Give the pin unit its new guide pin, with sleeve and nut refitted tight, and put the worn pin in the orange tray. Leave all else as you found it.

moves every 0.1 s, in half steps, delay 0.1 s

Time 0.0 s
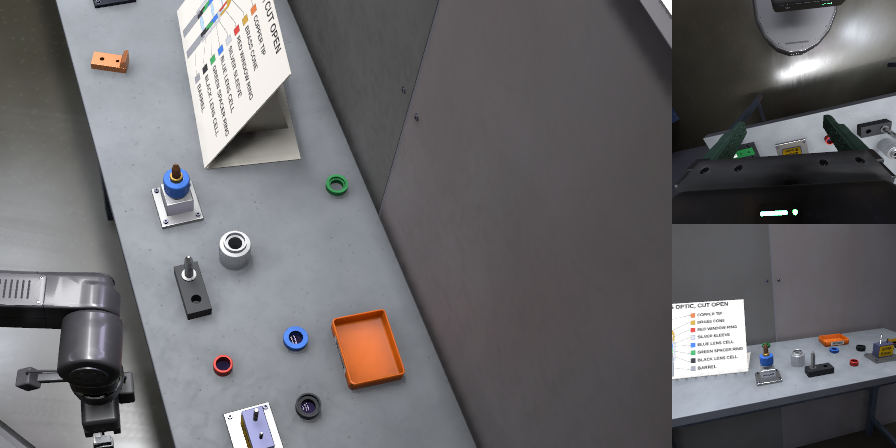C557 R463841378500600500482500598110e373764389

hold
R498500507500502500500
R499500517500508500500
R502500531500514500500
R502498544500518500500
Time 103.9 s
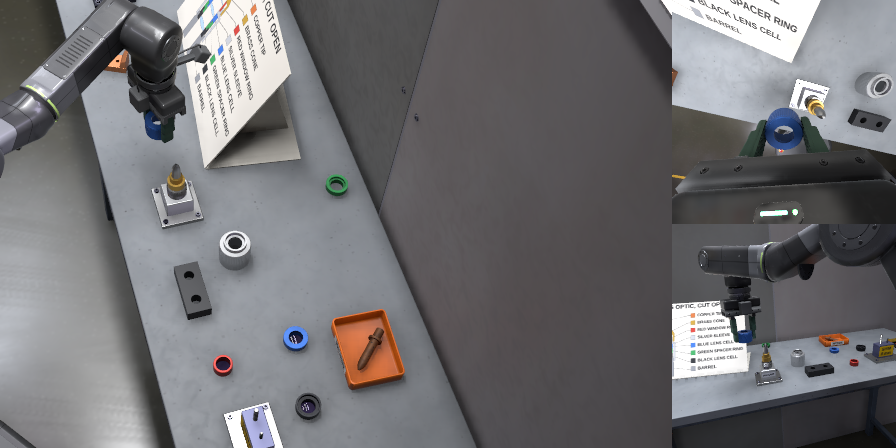C557 R468854519500600500563500422046e405792451

R526492449
R526502449
R524514456
R515532472
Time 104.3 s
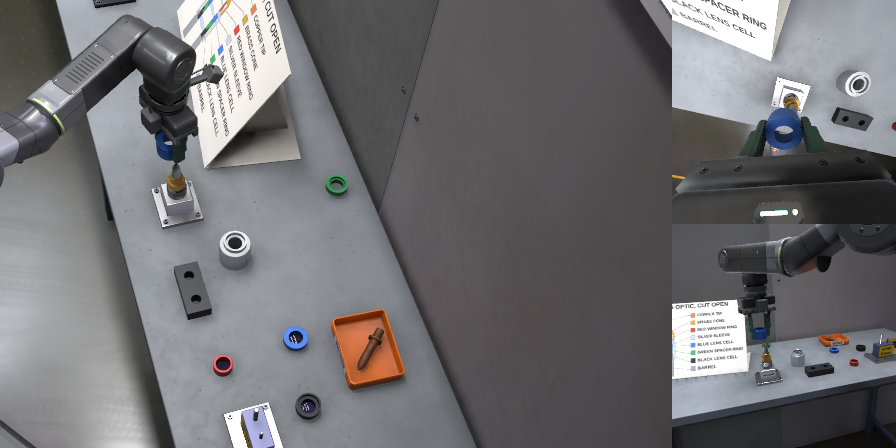C557 R474855508500600500563500422046e407788445

R506548489
R500550497
R500540500
R499530499
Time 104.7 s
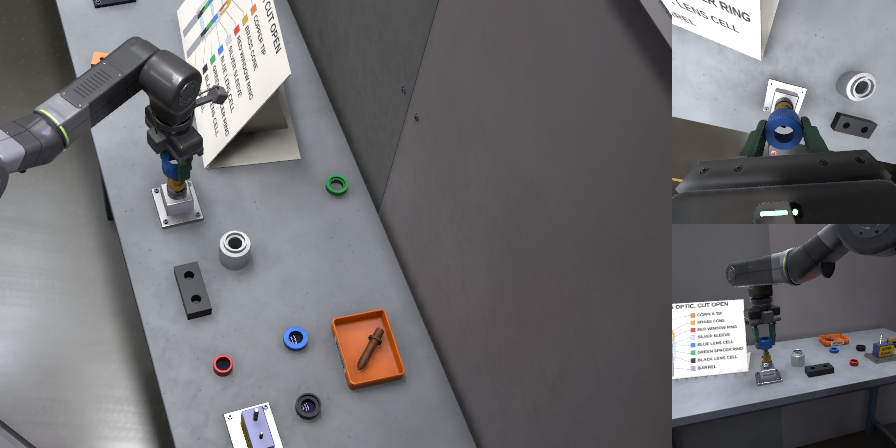C557 R476865506500600500563500422046e409789444

R497522497
R496516496
R497514497
R500510500
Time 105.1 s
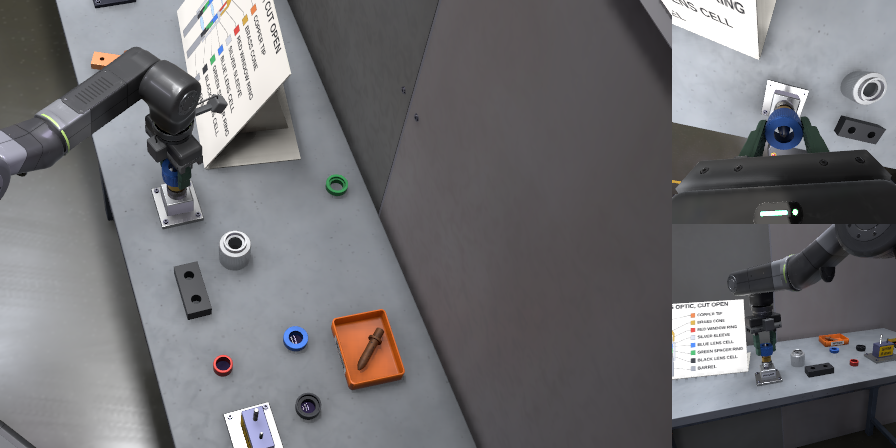C557 R476870506500600500563500422046e409789445

R500508500
hold
hold
hold
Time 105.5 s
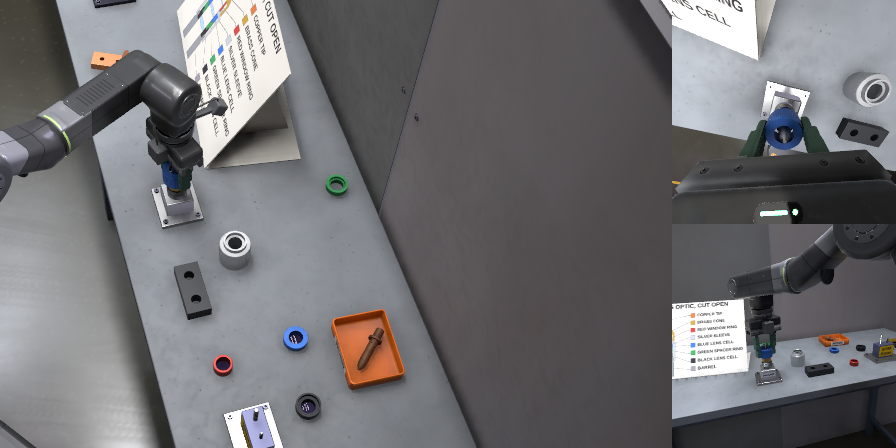C557 R476871506500600500563500422046e409790445

R499502499
R499506499
R499508499
R500508497
R500508497
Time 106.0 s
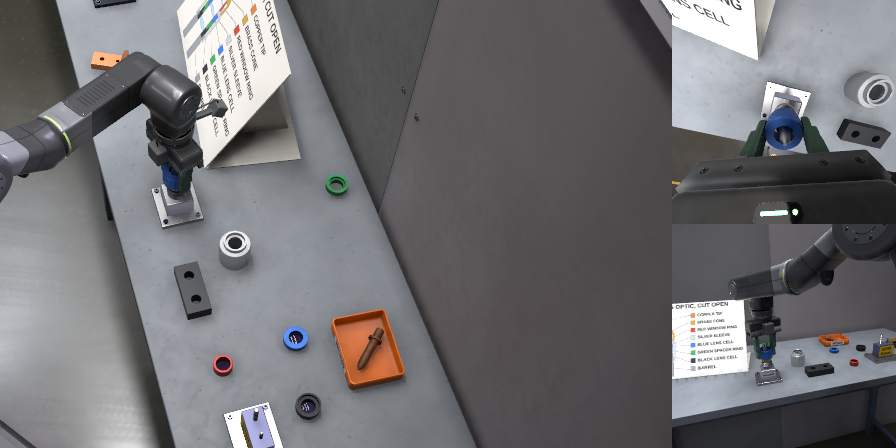C557 R476873507500600500563500422046e410790446

R500506497
R500506497
R499506496
R497508497
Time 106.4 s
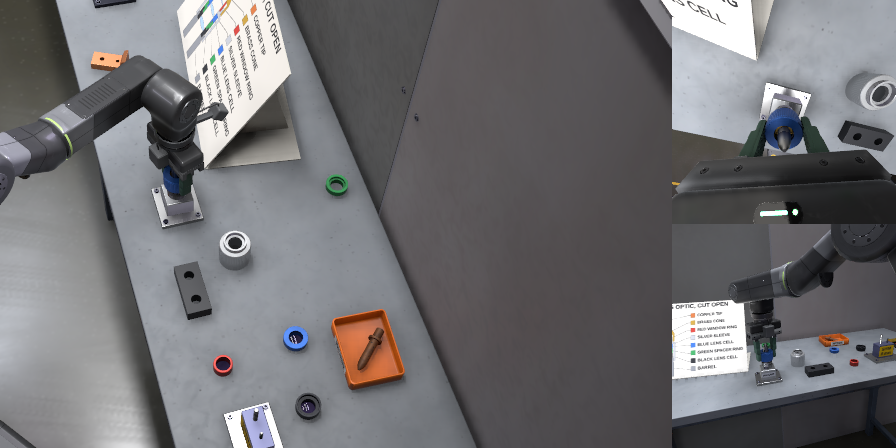C557 R476875506500600500563500422046e410791446

R497510497
R499512499
R499514499
R499516499
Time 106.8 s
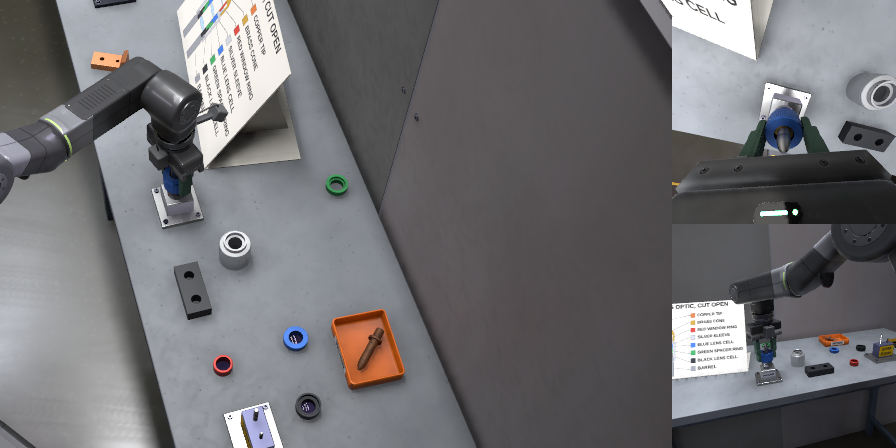C557 R476875506500600500563500422046e410791446

hold
R499516499
hold
hold
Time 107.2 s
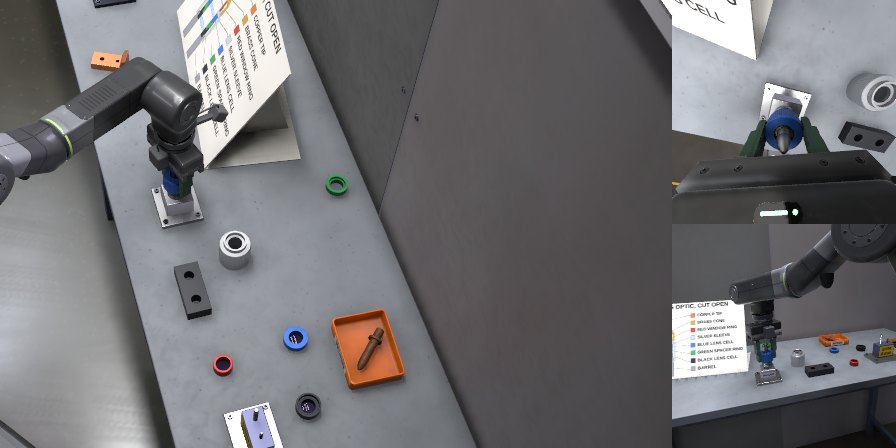C557 R476876506500600500563500422046e410791446

R499512499
R499508499
R499502499
R499498499
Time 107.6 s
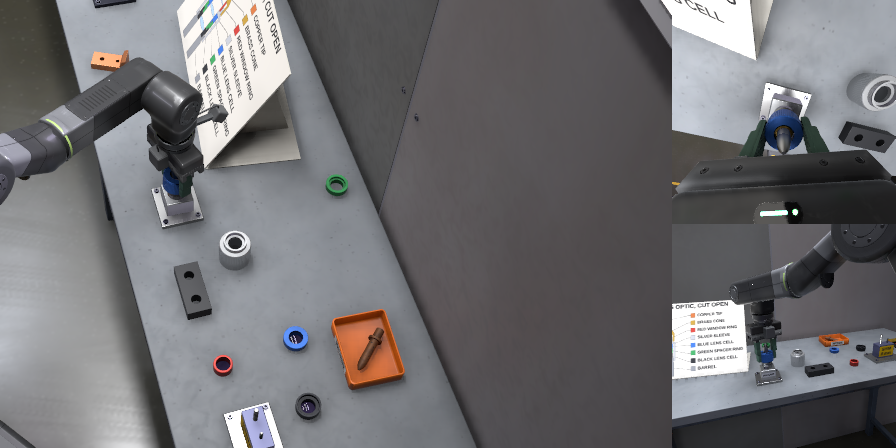C557 R476876506500600500563500422046e410791446

R499494499
R500492500
R499492499
hold
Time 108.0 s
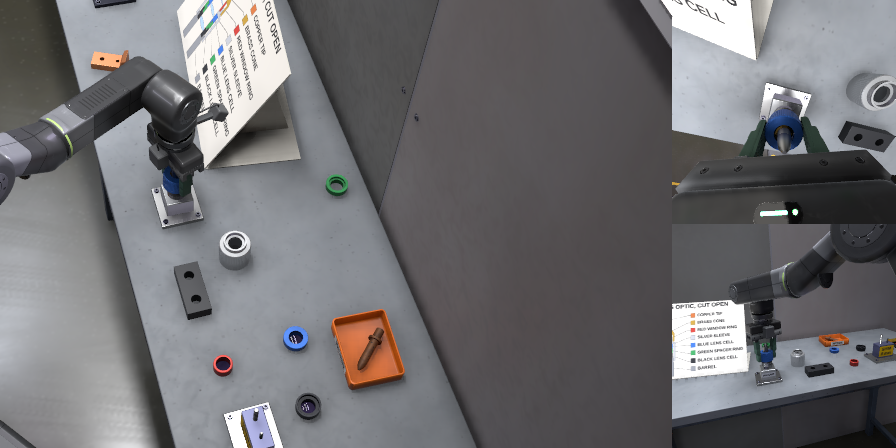C557 R476875507500600500563500422046e410791446

hold
hold
R500496497501500499500
R500496497504500496500
R499498499506500492500
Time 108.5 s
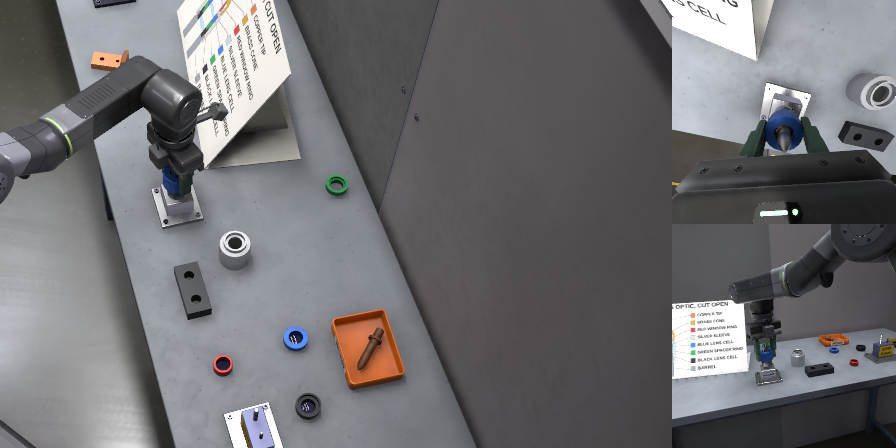C557 R476875506500600500563500422046e410791446

R497500497507500490500
R499500499506500492500
R499498499505500493500
hold
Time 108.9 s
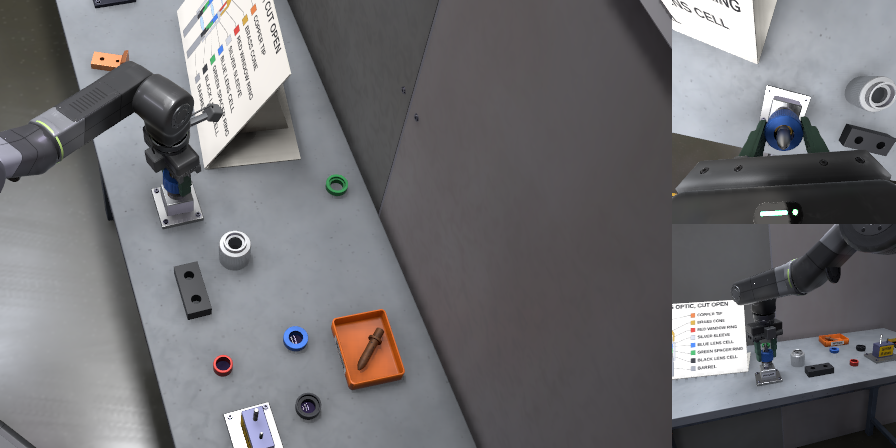C557 R476875506506600505563500422046e408788444

hold
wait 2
R500500497
R500502497
R499502499
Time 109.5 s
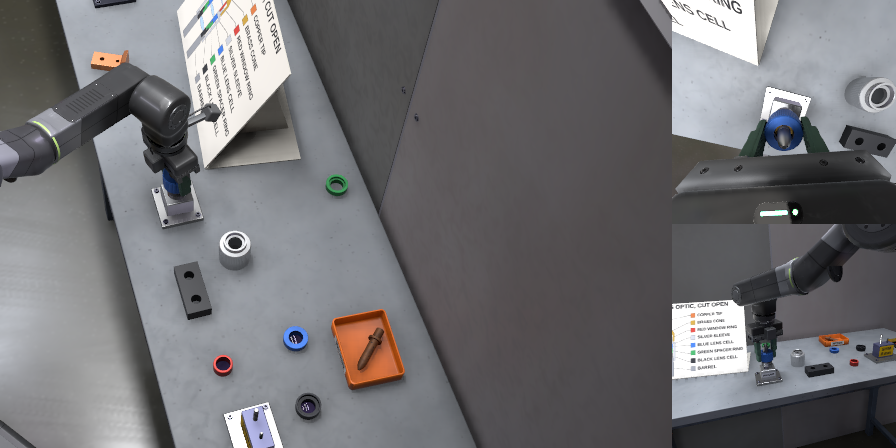C557 R476875507508600506563500422046e407787443

hold
R497500497
hold
hold
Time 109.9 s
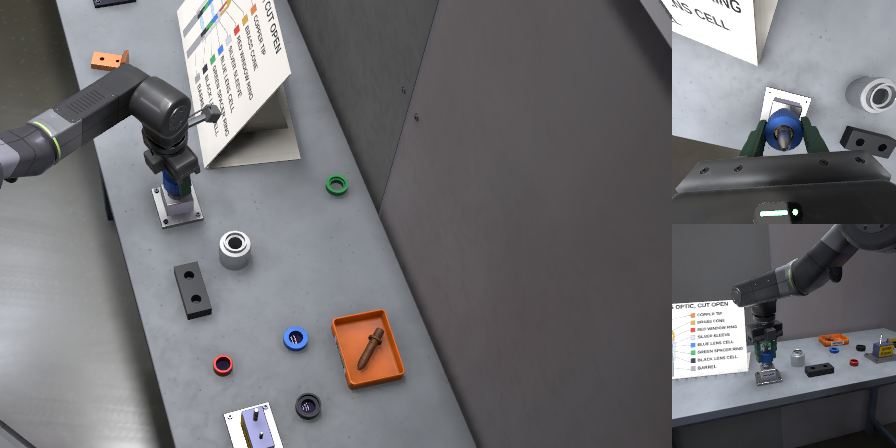C557 R476876507508600506563500422046e407787443

R499498499
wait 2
R499500499
R500502500
R501502499
R500502497
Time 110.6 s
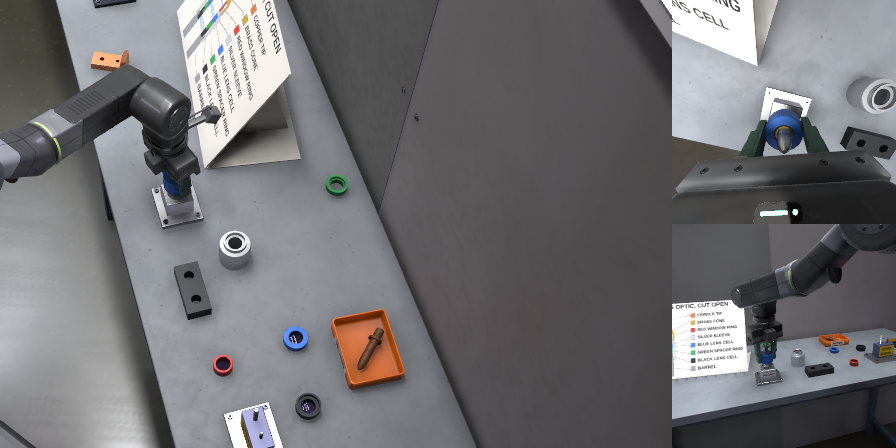C557 R476877507508600506563500422046e407788444

hold
R499500499
R499502499
hold
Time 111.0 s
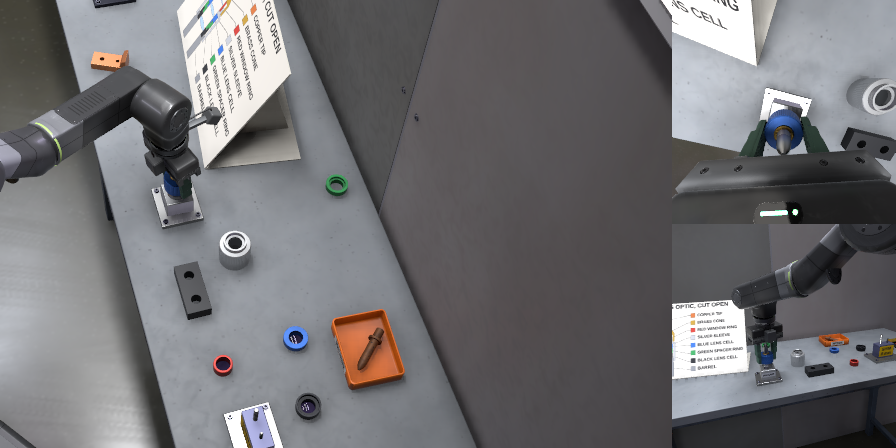C557 R477877507508600506563500422046e408788444

R500500497
hold
hold
R500498497500500500515
R500498497500500500512
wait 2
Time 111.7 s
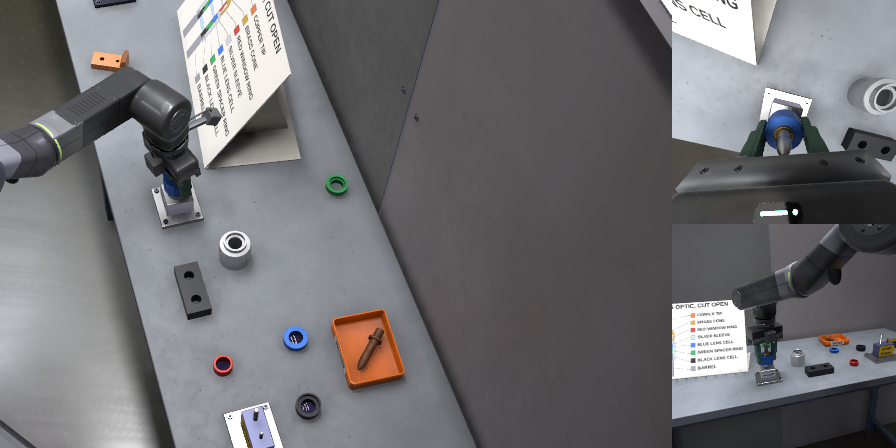C557 R476878507508600506563500422046e408788444

hold
hold
R497498497499500501500
R497498497497500506500
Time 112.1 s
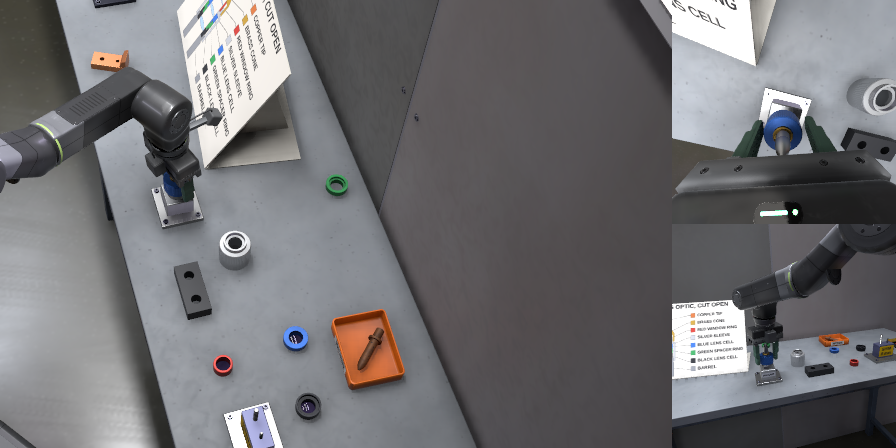C557 R477878506508600505563500422058e408788444

R496498498493500510500
R494496497491500511500
R496496498494500508500
R497498497
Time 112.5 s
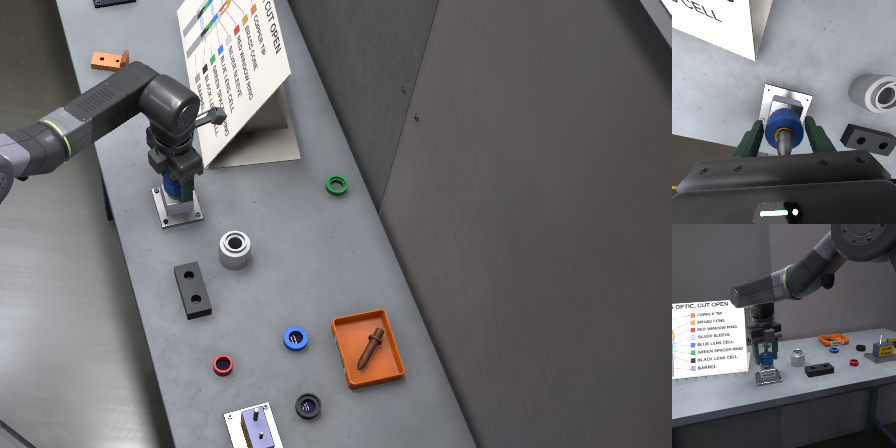C557 R476878506501600500563500422058e410791446

hold
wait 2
R500498497500500500460
R500498497500500500460
R499498499500500500460
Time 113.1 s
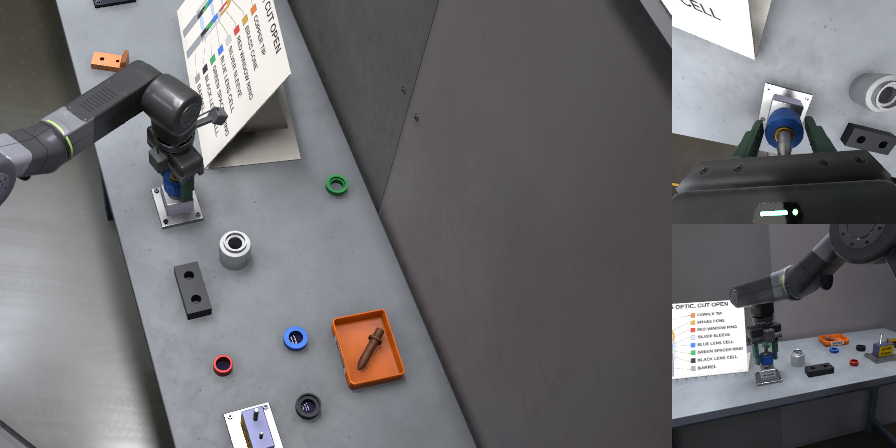C557 R476878506500600500563500422058e410791447

hold
R499498499500500500460
R499498499500500500490
R499498499500500500490
R499498499500500500490
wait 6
R499500499500502500500
R499500499500514500500
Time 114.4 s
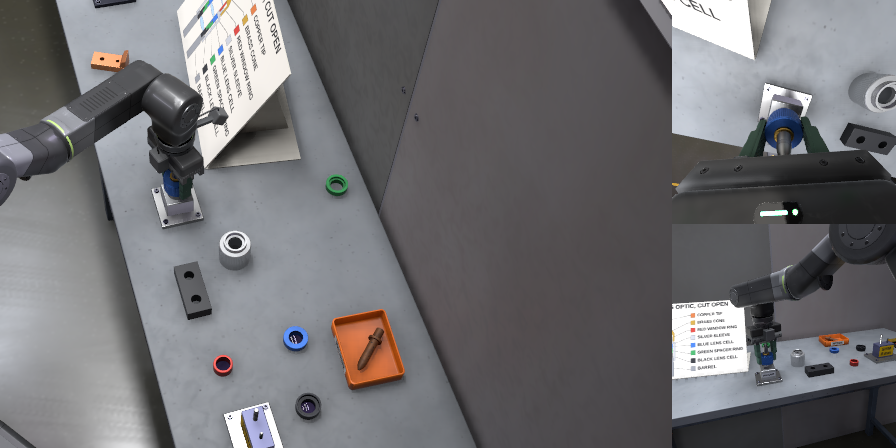C557 R476878506500600500562500422046e411792447

R500500497500530500500
R499500496500548500500
R497500497500564500500
R499500499500582500500
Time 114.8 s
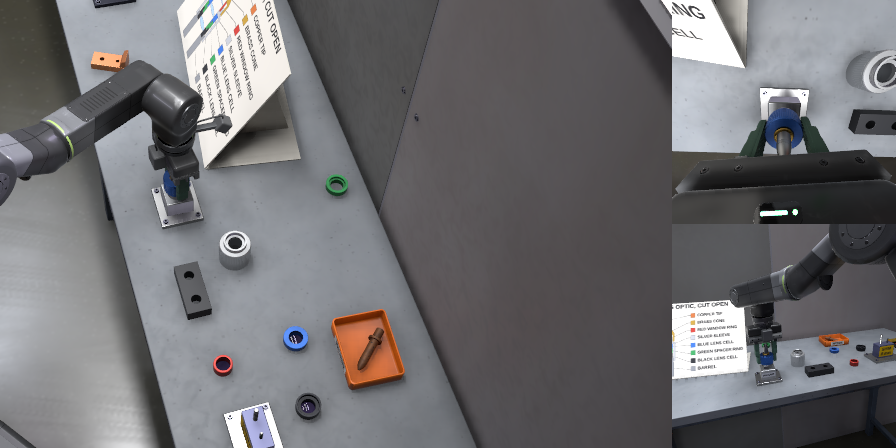C557 R476878506500600500539500408046e411792447

R499500499500594500500
R500500497500600500500
R500500497500602500500
R500500497500602500500
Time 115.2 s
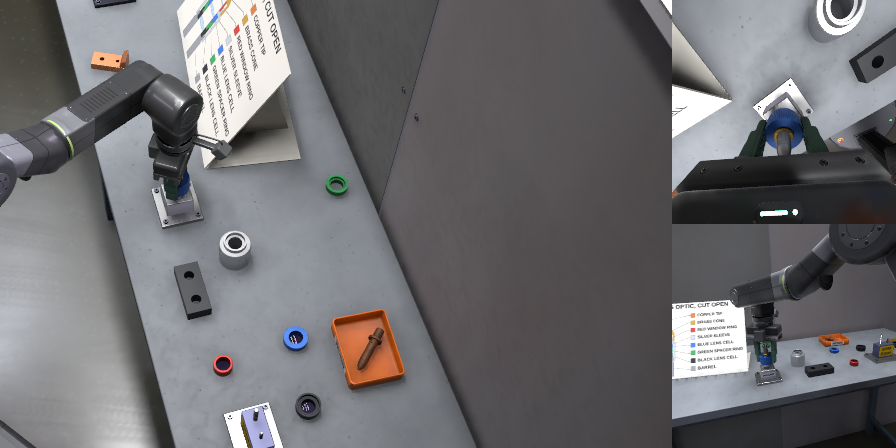C557 R476878506500600500460500408046e411792447

R500500497500602500500
R499500496500602500500
R499500496500602500500
R499500496499602499500
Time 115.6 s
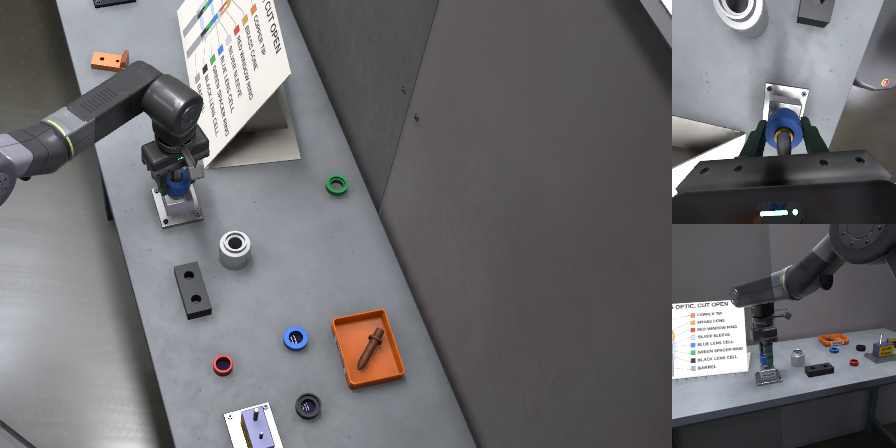C557 R476878506500600500411500454046e411791447

R499500496499602499500
R499500496500602500500
R499500496500602500500
R499500496500600500500
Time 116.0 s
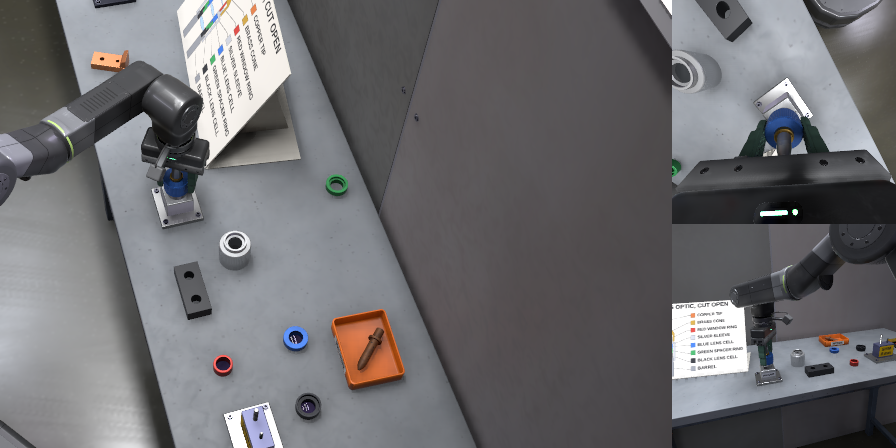C557 R476878506500600500404500529046e411791447

R499502496500600500500
R499502496500602500500
R499502496500602500500
R499502496500602500500
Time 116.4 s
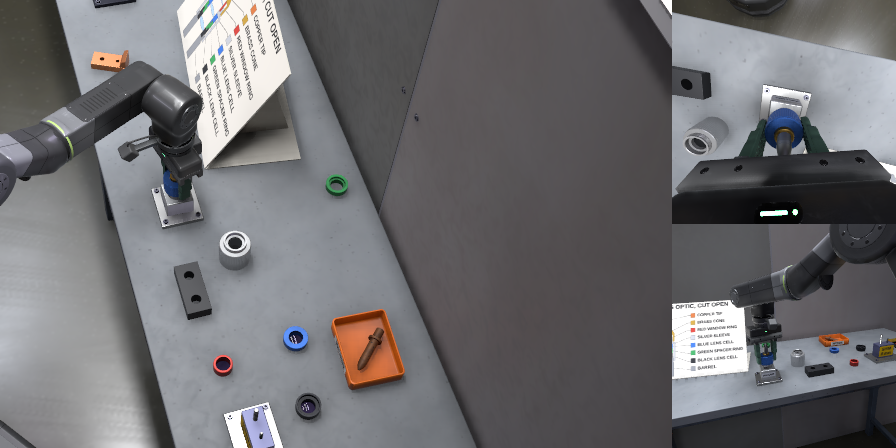C557 R476878506500600500451500587046e411791447

R499502496500602500500
R499502496500602500500
R499502496500602500500
R499502496500602500500
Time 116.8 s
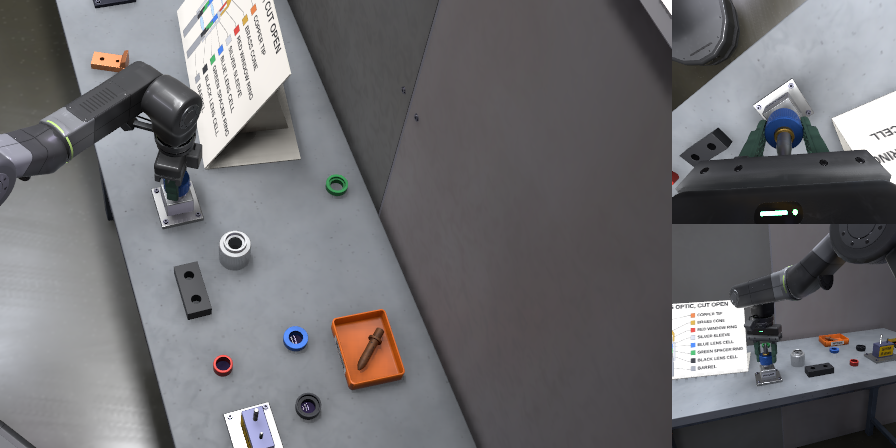C557 R476878506500600500526500597046e411791447

R497500497500602500500
R497502497500602500500
R497502497500602500500
R497502497500602500500
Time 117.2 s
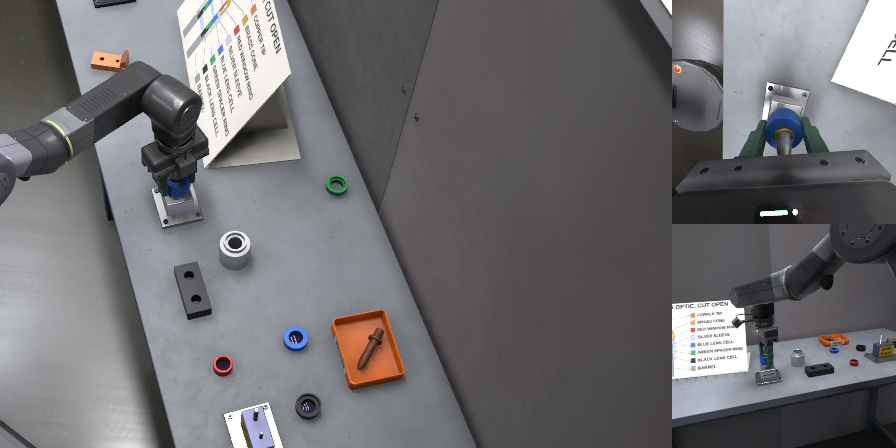C557 R476878506500600500586500551046e410791447

R497502497500598500500
R499502499500586500500
R499502499500572500500
R499502499500556500500
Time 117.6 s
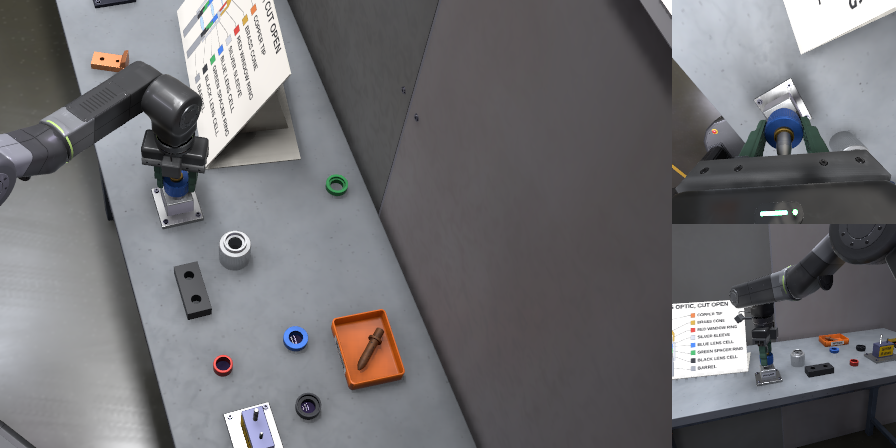C557 R476878506500600500598500478046e411792447

R499502499500538500500
R499502499500520500500
hold
hold
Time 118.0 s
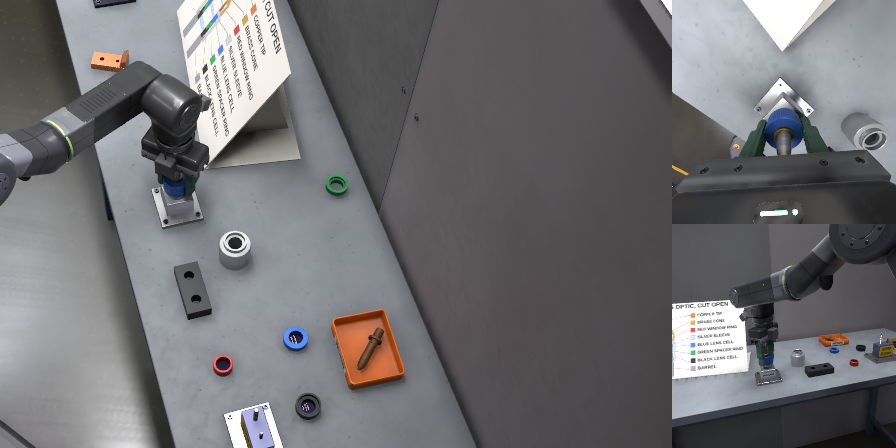C557 R476878506500600500592500460046e411792447

R499502499500500500518
hold
R499500496
hold
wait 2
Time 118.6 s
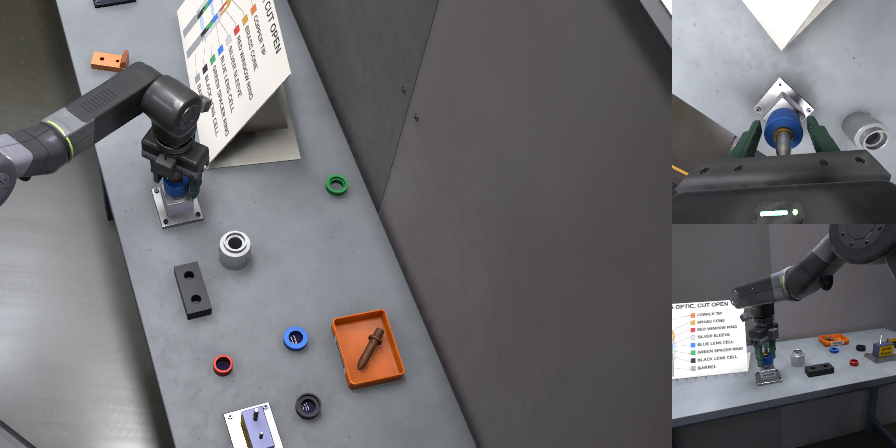C557 R476878506500600500592500460064e411792447

hold
R499496499
hold
R497496500
R499496499500496500500
R499498499500476500500
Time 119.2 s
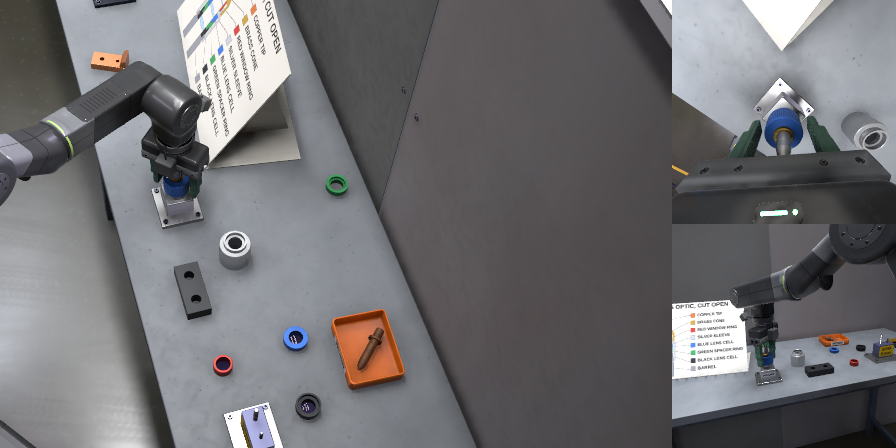C557 R476878506500600500592500461064e410791447

R500498497500452500500
R499498496501424501500
R497498497501402501500
R497498497500394500500
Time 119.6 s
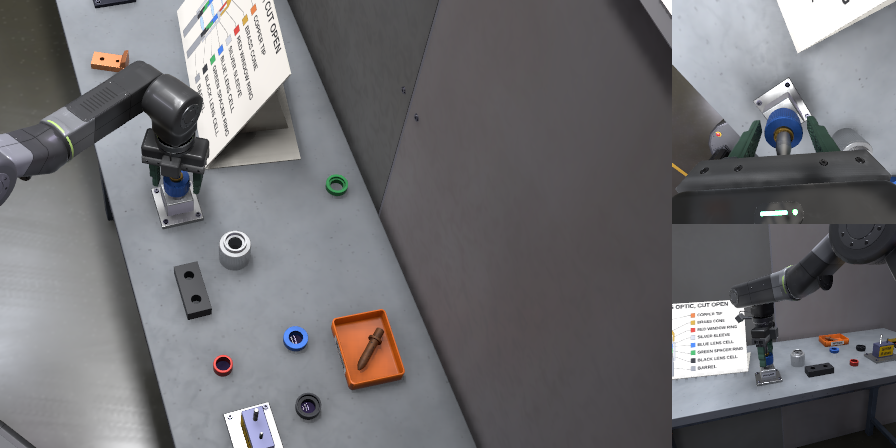C557 R476878506500600500600500495064e411791447

R499498499500392500500
R499498499500392500500
R500498497500390500500
R497498497500390500500
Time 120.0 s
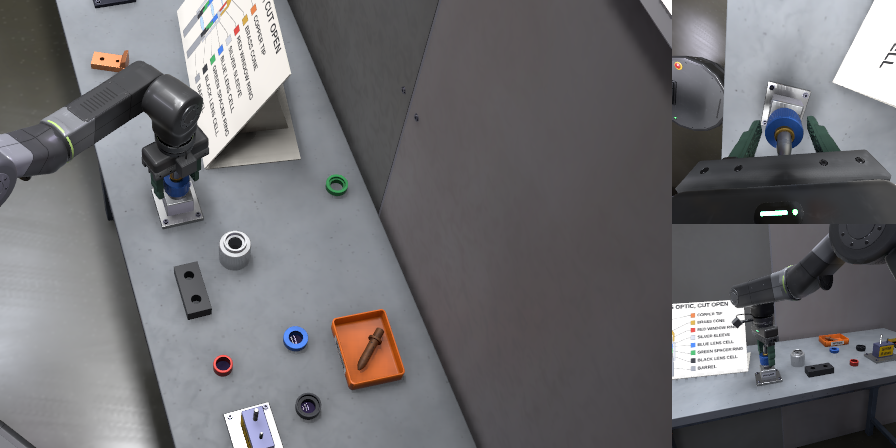C557 R476878506500600500573501569064e411791447

R499498499500392500500
R497498500500392500500
R499498499501392501500
R497498497501392501500
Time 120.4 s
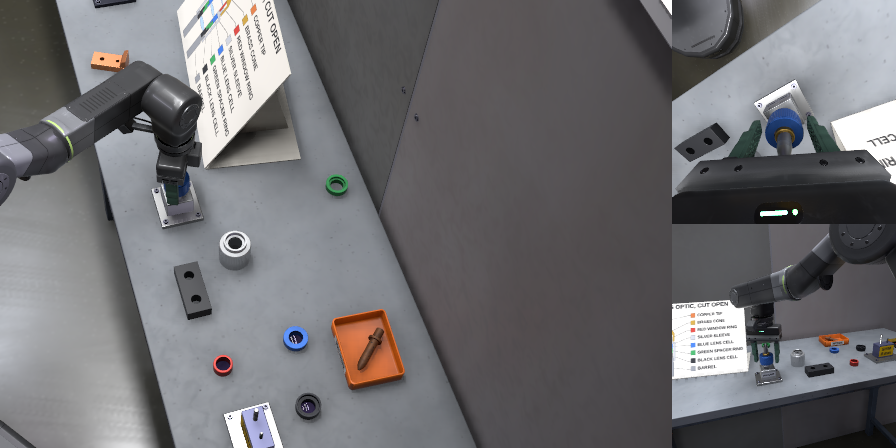C557 R476878506500600499498501600064e410791447

R500498497500390500500
R499498499500390500500
R499498499500392500500
R497498497501392499500
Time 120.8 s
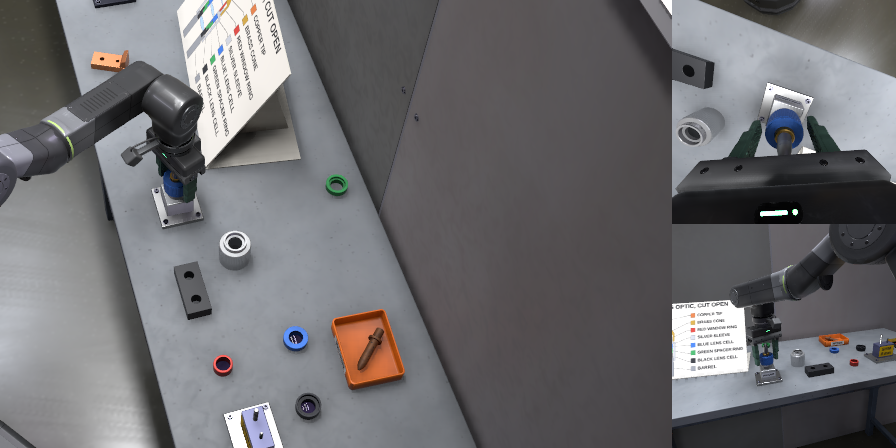C557 R476878506500600500425500566064e411792447

R499498499501392499500
R499496499500392500500
R499498499500390500500
R500498497500390500500
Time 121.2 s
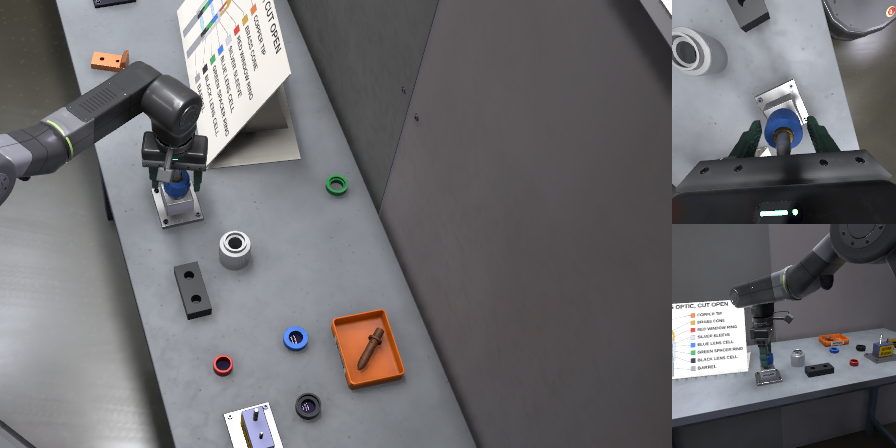C557 R476878506500600500401500490064e411791447

R500498497500392500500
R499498499500392500500
R497498497500392500500
R499498496501390499500
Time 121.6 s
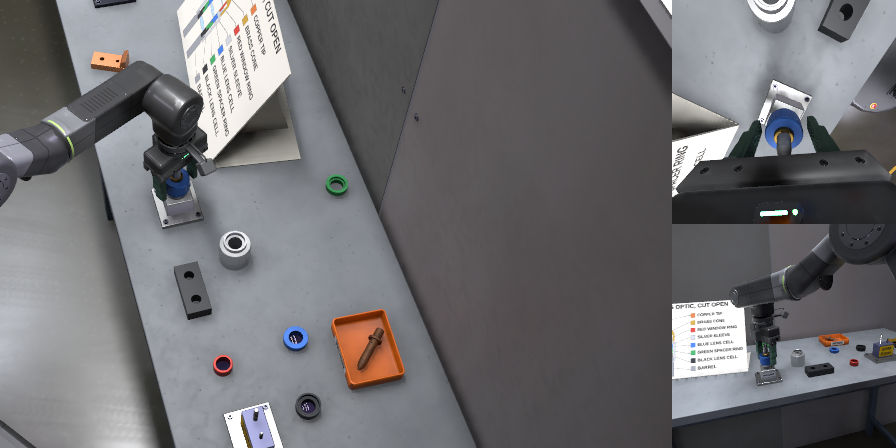C557 R476878506500600500440500420064e411792447

R500498497501390499500
R500498497500392500500
R499498499500396500500
R499498499500414500500
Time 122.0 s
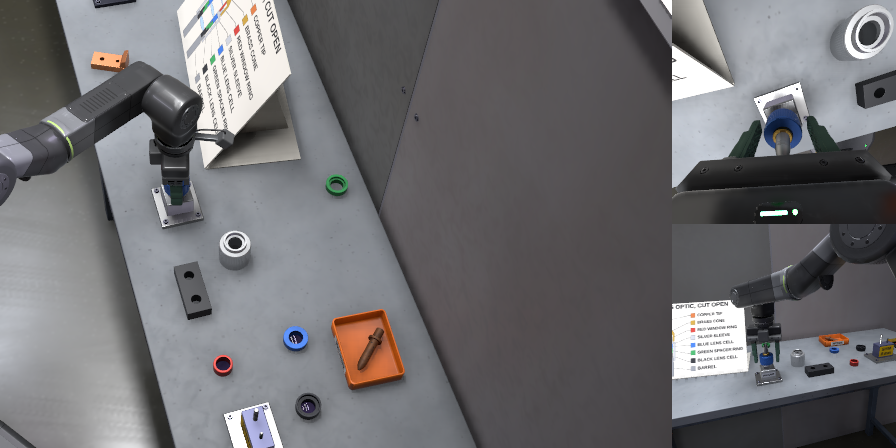C557 R476878506500600500519500402064e411791447

R497498497500438500500
R497498497500468500500
R499498499500490500500
hold
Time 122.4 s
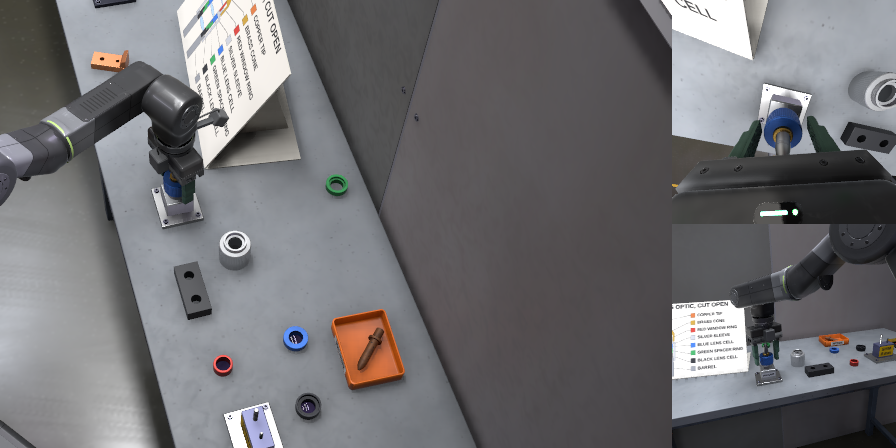C557 R476878506500600500562500422064e411791447

hold
R497498497501500499460
R497498497501500499460
R499498499500500500460
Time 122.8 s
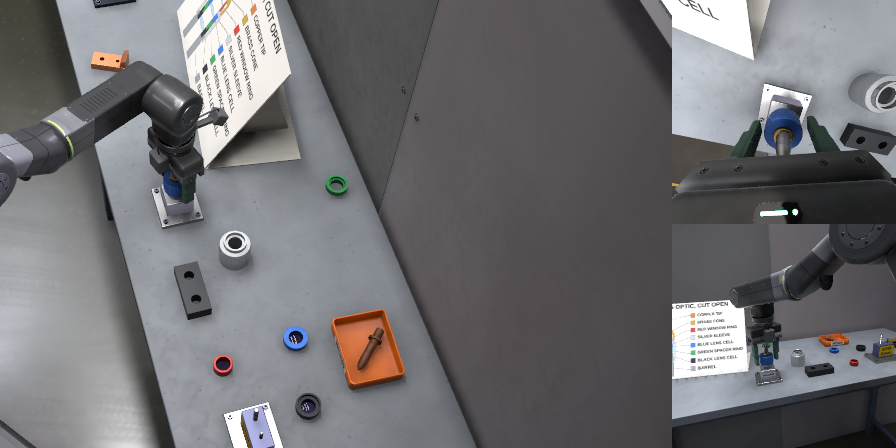C557 R476878506500600500563500422064e410791447

hold
hold
R499498496500500500460
R499498496500500500490
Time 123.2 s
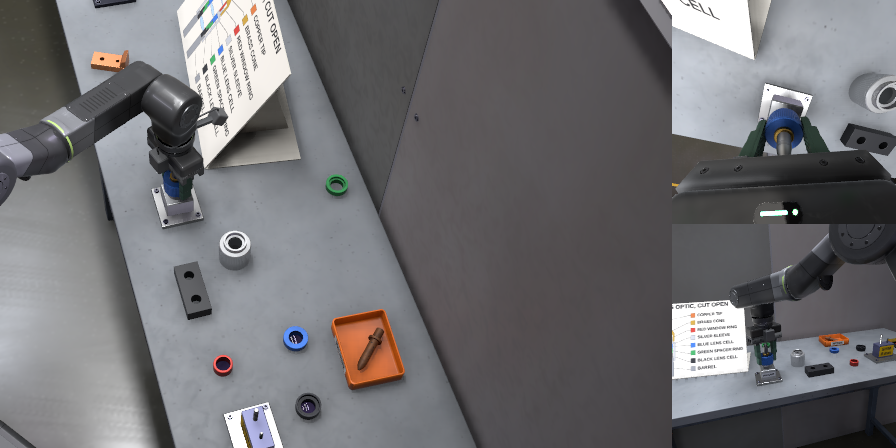C557 R476878506500600500563500422046e411791447

R499498496500500500490
R499498496500500500490
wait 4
R499498496500516500500
R499496496500532500500
R499498496500548500500
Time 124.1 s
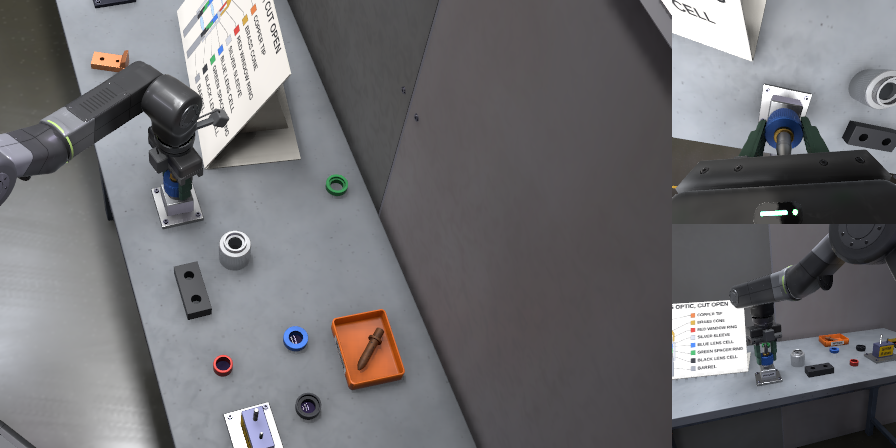C557 R476878506500600500554500416046e411791447

R499498496500564500500
R500498497500582500500
R500498497500596500500
R500498497500602500500
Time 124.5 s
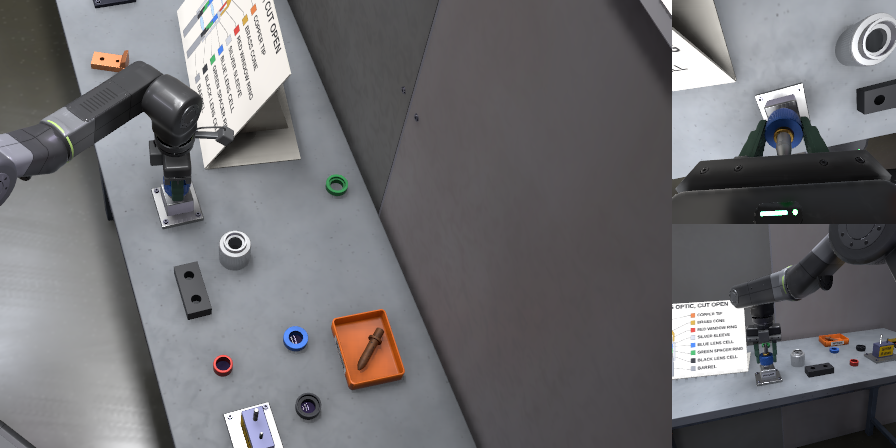C557 R476878506500600500507500400046e411792447

R499498496500602500500
R499498496500602500500
R499498496500604500500
R499498496500604500500
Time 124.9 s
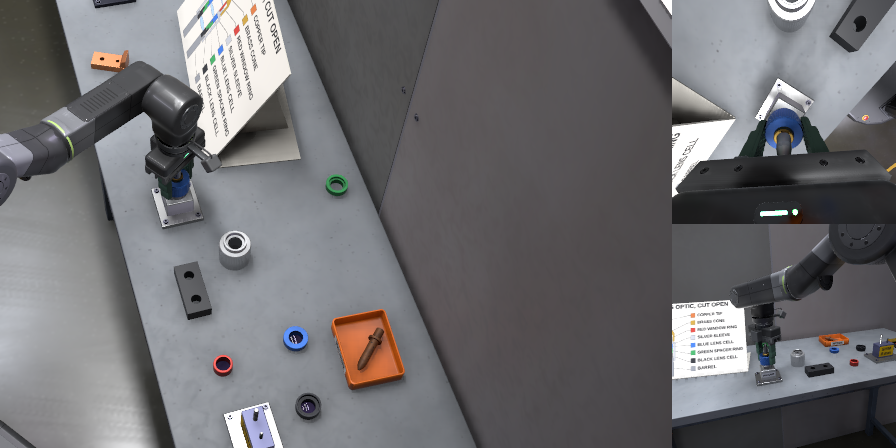C557 R476878506500600500429500430046e411791447

R499500496500602500500
R499498496500602500500
R499498496500604500500
R499498496500604500500
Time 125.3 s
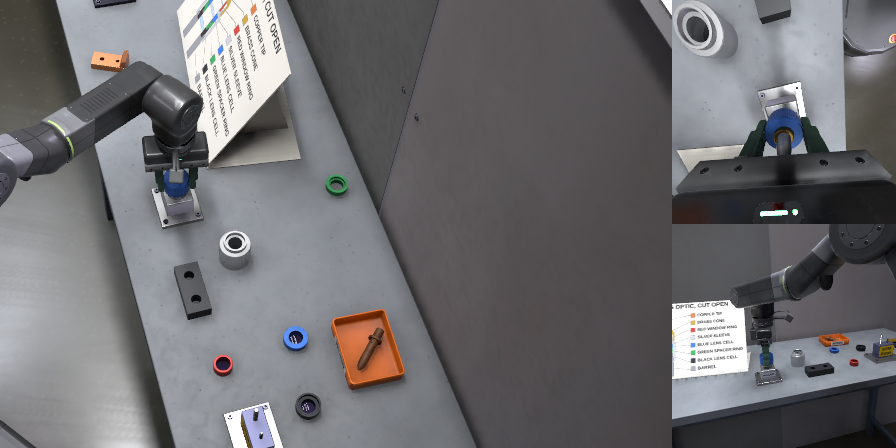C557 R476878506500600500401500489046e411791447

R499498496500604500500
R499498496500602500500
R499498496500602500500
R499498496500604500500
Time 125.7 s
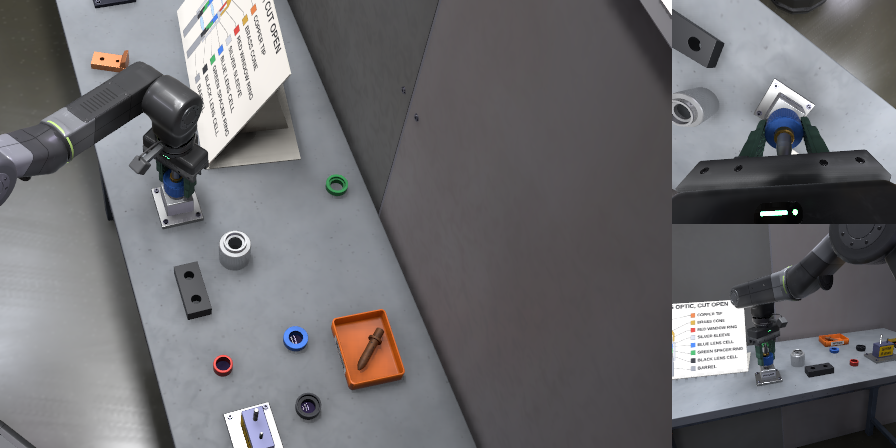C557 R476878506500600500421500562046e411791447

R499498496500604500500
R499498496500602500500
R499498496500602500500
R499498496500604500500
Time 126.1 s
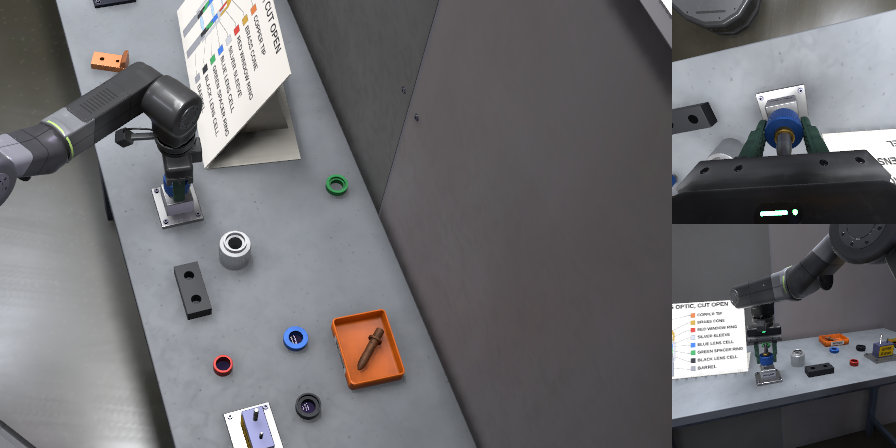C557 R476878506500600500496500600046e411791447

R497498497500604500500
R497498497500602500500
R497498497500602500500
R497498497500604500500
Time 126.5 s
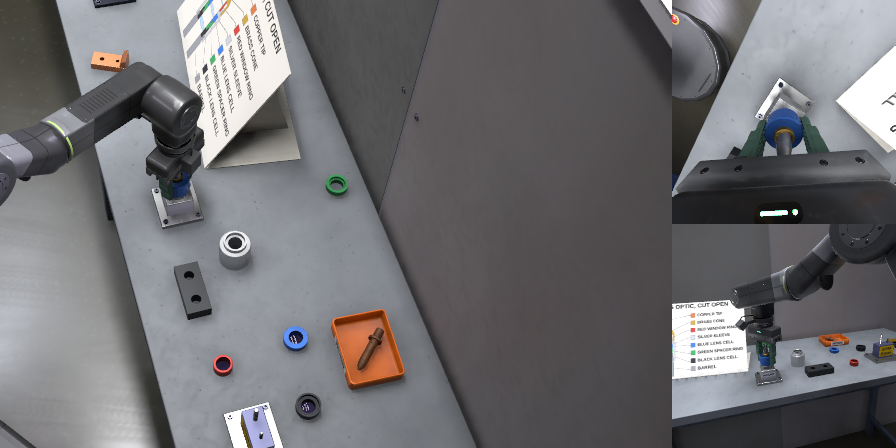C557 R476878506500600500560500580046e410791447

R497498497500602500500
R497498497500602500500
R497498497500600500500
R497498497500588500500
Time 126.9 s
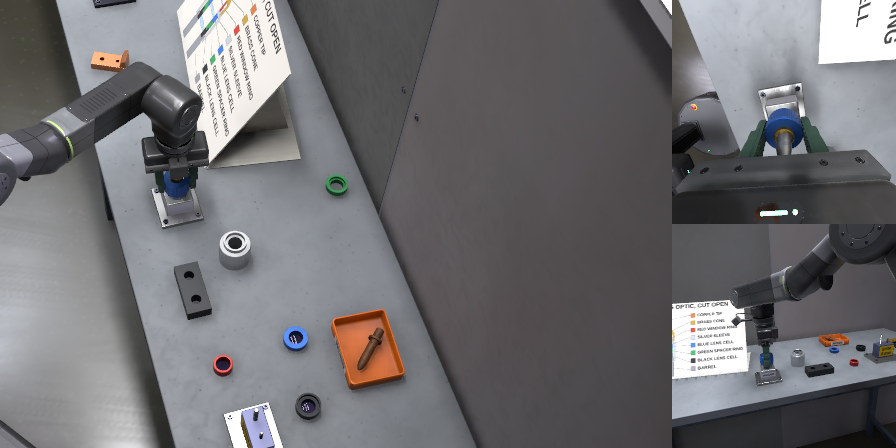C557 R476879506500600500599500515046e411791447

R497498497500572500500
R497498497500554500500
R497498497500538500500
R497498497500520500500
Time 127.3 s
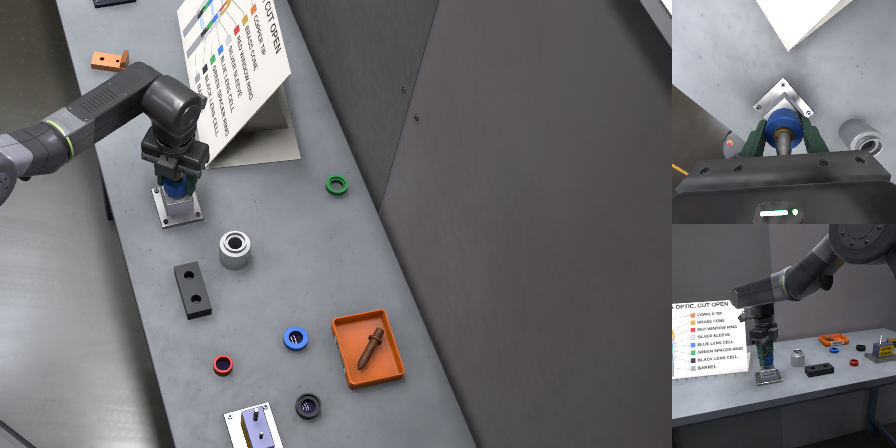C557 R476879506500600500594500466046e411791447

hold
hold
R497498497500500500518
hold
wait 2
